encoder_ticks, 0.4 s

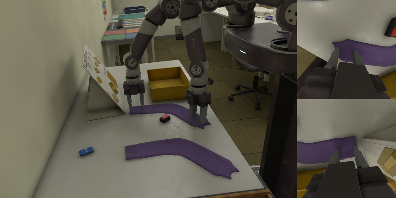R joints -7 82 0 64 0 35 -79, 560 -124 27, 0 0 -100, 100 -7 0, 47. L joints -31 62 15 114 0 -11 62, 306 41 26, 0 0 -100, 51 -86 0, 45. Torso joints 780. Base. Camera 540 873 556, -4 -89 -45, -99 8 -8
1964,2980,2045,2771,2050,2442,1154,47,1694,2750,2215,3351,2049,1924,2751,45,780,0,0,2048

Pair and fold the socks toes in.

1961,2994,2046,2760,2051,2438,1157,47,1685,2763,2219,3338,2052,1914,2749,45,780,0,0,2048
